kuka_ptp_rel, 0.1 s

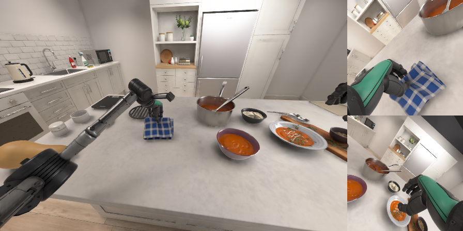R joints 116 104 -81 122 -90 54 -168, 466 -393 250, 42 8 -91, 89 14 42, 35, tips 15 22 125, 21 72 126, 4 73 125, -12 73 122, -28 74 109. L joints 65 31 -42 94 39 -89 33, 615 150 75, 0 1 -100, -100 8 1, 9, tips 18 -41 121, 22 -65 126, 4 -64 126, -13 -58 122, -28 -59 109. Torso joints 240. Camera 150 11 403, 84 11 -53, 12 -99 -2

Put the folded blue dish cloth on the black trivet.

R: GRIP(35.1)
L: GRIP(0.0)
L: SET_thumb({thumb_x 0.7, thumb_y -1.7, thumb_z -0.5})
L: SET_little({little_x -0.1, little_y 0.9, little_z 0.0})
